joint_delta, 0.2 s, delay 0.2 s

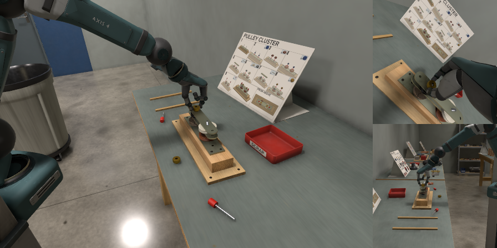R joints 54 20 105 18 0, 411 -457 129, 0 0 -100, 59 -81 0, 10, tips 14 29 124, 16 64 126, 7 44 70. Torso joints 580. Base. Camera -323 -593 505, 84 20 -51, 19 -98 -7

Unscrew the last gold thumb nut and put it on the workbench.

R500500501500500490t494513498i507486497m500500500 B500500500
